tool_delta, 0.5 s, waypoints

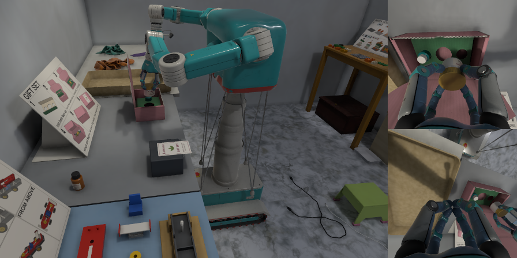R -197 391 1359, -4 98 -20, -27 -20 -94, 5, tips 0 -9 123, 9 0 123, 0 9 123, -9 0 124. L -199 462 1096, -16 99 -3, 83 12 -55, 43, tips 0 28 123, 28 0 123, 0 -28 123, -28 0 123. Base. Camera 1365, 1 54 84, 100 -3 0

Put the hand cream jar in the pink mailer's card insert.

R500500500500500500499t500500500i500500500m500500500r500500500 L525484542501500498485t500488496i483500493m500516494r516500494 B500500500
